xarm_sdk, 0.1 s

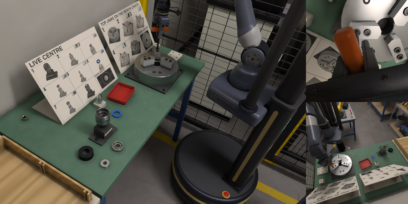R 540 160 210, 0 0 -100, -90 44 0, 20. Base. Camera -291 1123 863, 47 -57 -67, -70 -71 11
arm.set_servo_cartesian([540.1, 159.8, 210.3, -179.8, 0.1, -116.2])
arm.set_gripper_position(151)
base.move(0.0, 0.0, 0.0)

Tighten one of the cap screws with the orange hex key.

arm.set_servo_cartesian([539.8, 160.1, 213.5, -179.9, 0.0, -115.0])
arm.set_gripper_position(0)
base.move(0.1, -0.2, 0.0)
